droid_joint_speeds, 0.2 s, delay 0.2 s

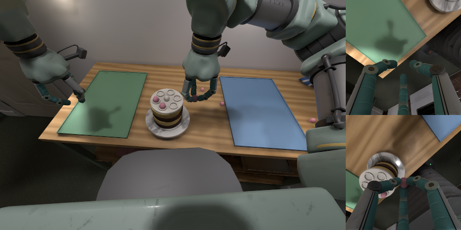R joints 101 27 -74 119 -117 130 42, 379 -88 222, 0 0 -100, -99 -10 0, 14, tips 0 -14 146, 14 8 146, -13 8 146. L joints 121 60 -103 118 -110 117 -93, 402 302 213, 0 0 -100, -35 -94 0, 32, tips 0 24 147, 21 -12 146, -21 -12 147. Torso joints 308. Base. Camera 98 -3 513, 58 -3 -81, -5 -100 0

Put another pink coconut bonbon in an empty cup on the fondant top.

[-0.17, -0.13, -0.08, 0.00, -0.15, -0.14, 0.19, 1.00, 0.000, -0.005, 0.001, 0.005, 0.001, -0.004, -0.005, 0.003, -0.001, 0.00, -0.01, 0.00, 0.00, 0.00, 0.00, 0.01, 0.78, 0.000, 0.000, 0.000, 0.000, 0.000, 0.000, 0.000, 0.000, 0.000, 0.000, 0.000, 0.000, 0.00]
